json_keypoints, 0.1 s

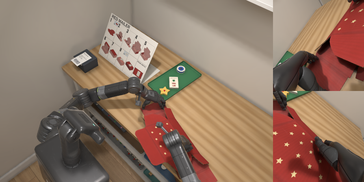R 492 -157 859, -19 5 -98, 98 -7 -19, 0, tips 64 96 79, 23 80 105, 5 81 108, -13 78 106, -32 69 91. L 609 122 815, 3 -1 -100, -77 63 -3, 96, tips 15 11 122, 21 -102 125, 4 -105 125, -13 -105 121, -27 -102 104. Base. Camera -24 -469 2045, 41 48 -78, 75 -66 -1
{"right": {"points": [514.5, -163.5, 976.3, 481.9, -156.8, 860.6, 501.4, -158.1, 856.7], "thumb": [64.0, 95.5, 79.4], "index": [23.2, 80.3, 104.5], "middle": [4.6, 80.8, 108.4], "ring": [-13.3, 78.2, 106.2], "little": [-31.9, 68.6, 91.3]}, "left": {"points": [606.0, 124.1, 935.1, 564.3, 159.1, 813.4, 654.1, 85.8, 816.8], "thumb": [15.2, 10.8, 122.3], "index": [20.6, -102.4, 125.3], "middle": [4.0, -104.9, 125.0], "ring": [-12.6, -105.1, 121.4], "little": [-27.4, -101.9, 103.6]}, "base": [0.0, 0.0, 0.000]}

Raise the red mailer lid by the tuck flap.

{"right": {"points": [515.9, -163.7, 975.9, 483.1, -156.9, 860.3, 502.7, -158.2, 856.3], "thumb": [63.5, 95.8, 79.5], "index": [23.2, 80.2, 104.5], "middle": [5.5, 90.3, 114.1], "ring": [-13.2, 78.7, 105.8], "little": [-32.1, 68.9, 91.2]}, "left": {"points": [605.7, 124.4, 922.8, 567.3, 155.8, 801.7, 648.5, 89.9, 804.0], "thumb": [17.9, 5.6, 123.5], "index": [20.7, -104.1, 124.6], "middle": [3.9, -102.6, 126.0], "ring": [-12.6, -105.0, 121.7], "little": [-27.7, -103.1, 102.5]}, "base": [0.0, 0.1, 0.000]}
